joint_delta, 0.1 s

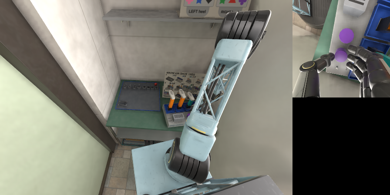R joints 35 37 -17 126 30 23 -82, 394 -376 123, -1 5 -100, 100 9 0, 39, tips 0 -33 176, 30 27 178, 0 29 179, -30 29 178. Torso joints 604. Base. Camera 15 186 950, 62 -14 -77, -22 -98 0

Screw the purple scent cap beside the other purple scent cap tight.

R467506458507588507641485t500506499i500498500m500497499r500499500 T501 B500500500
